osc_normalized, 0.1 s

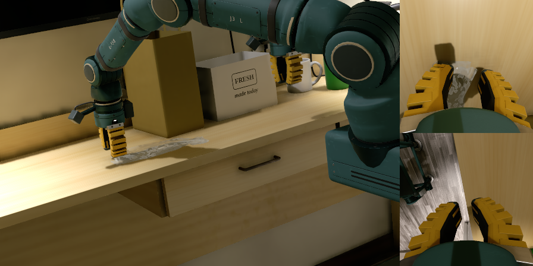R 560 -30 122, 0 0 -100, 100 0 0, 18. L 691 403 35, 14 -1 -99, 99 -8 14, 37. Camera -754 952 444, 85 -46 -26, -50 -85 -14

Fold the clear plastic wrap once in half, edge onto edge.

[0.000, 0.000, 0.000, 0.000, 0.000, 0.000, 0.63, -0.013, 0.007, -0.018, 0.000, 0.000, 0.000, 0.18]
